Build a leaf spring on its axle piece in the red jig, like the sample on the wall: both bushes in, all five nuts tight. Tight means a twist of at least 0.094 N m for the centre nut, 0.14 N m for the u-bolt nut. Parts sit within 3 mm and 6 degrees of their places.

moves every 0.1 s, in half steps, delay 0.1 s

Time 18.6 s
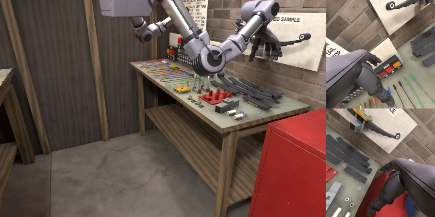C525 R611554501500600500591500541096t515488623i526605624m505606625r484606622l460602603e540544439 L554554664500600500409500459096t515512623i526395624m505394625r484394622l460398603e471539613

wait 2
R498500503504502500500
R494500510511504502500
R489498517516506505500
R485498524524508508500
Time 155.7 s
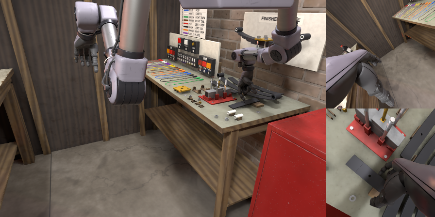C525 R621611537531571437469570564047t515504625i524589625m505544574r489540566l473537559e623540475 L430555472500600500546500411096t515512623i526395624m505394625r484394622l460398603e476551393

R503484488
R503484488
R506486487
R504488486
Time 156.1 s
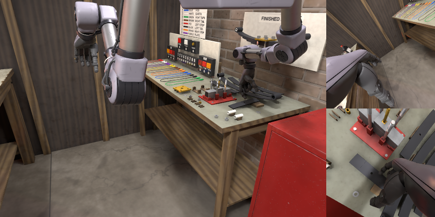C525 R621609534531571437469571564047t515504625i524589625m505544574r489540566l473537559e626539473 L430555472500600500546500411096t515512623i526395624m505394625r484394622l460398603e476551393

R507488485
R507490485
R508490484
R508492484
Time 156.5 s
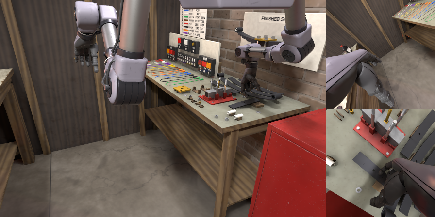C525 R623606531531571437469571564047t515504625i524589625m505544574r489540566l473537559e630538470 L430555472500600500546500411096t515512623i526395624m505394625r484394622l460398603e476551393

R510494485
R509498482
R509502482
R511504483
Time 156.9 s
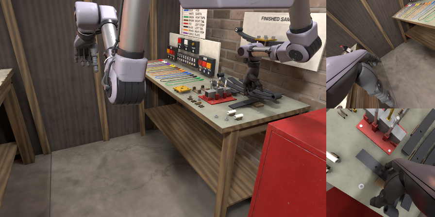C525 R625605527531571437469571564047t515504625i524589625m505544574r489540566l473537559e636537466 L430555472500600500546500411096t515512623i526395624m505394625r484394622l460398603e476551393

R511504483
R507502485
R503502492
hold
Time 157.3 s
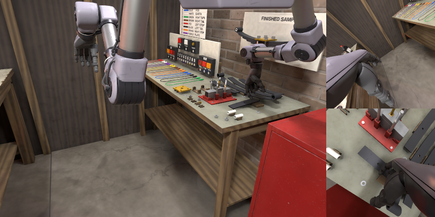C525 R626606524531571437469571564047t515504625i524589625m505544574r489540566l473537559e638536464 L430555472500600500546500411096t515512623i526395624m505394625r484394622l460398603e476551393

hold
hold
R491498525492504497500
R482498550485508493500
R470496571484508492500
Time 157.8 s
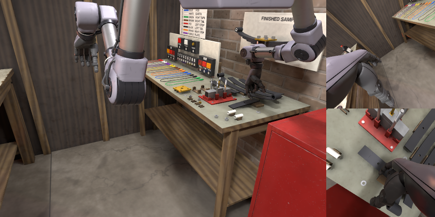C525 R626606525531569435470572563047t515504625i524589625m505544574r489540566l473537559e636536466 L430556472500600500546500411096t515512623i526395624m505394625r484394622l460398603e476551393

R470500566484506492500
R476512549485506493500
R485526528
R496538510497500498500
